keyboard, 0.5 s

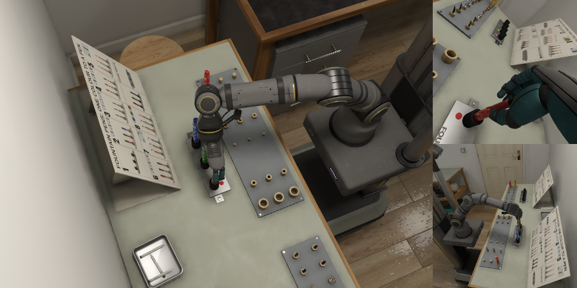R 39 1182 481, 1 100 -6, 13 -6 -99, 19, tips 13 24 104, 18 56 105, 4 56 105. Base. Camera 2148, 3 90 43, 100 -3 0

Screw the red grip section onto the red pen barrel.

> a2 i2 q1
